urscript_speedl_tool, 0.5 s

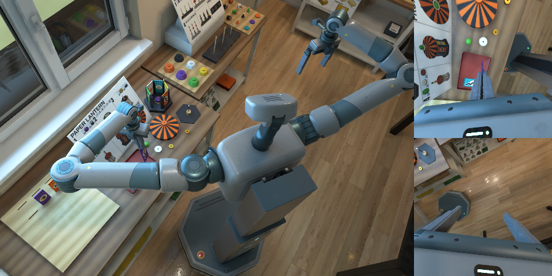R 583 1014 983, 0 100 0, 91 0 42, 128. L -195 1305 679, 14 98 -10, 97 -16 -20, 3. Base. Camera 1490, 8 87 49, 100 -9 0

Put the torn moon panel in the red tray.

speedl(in_tool([0.000, -0.001, 0.000, 0.00, 0.00, 0.00]), a=5) # right
rq_move(0) # right
speedl(in_tool([-0.111, 0.011, 0.071, -0.05, -0.01, 0.58]), a=5) # left
rq_move(255) # left
set_base([0.000, 0.000, 0.000])
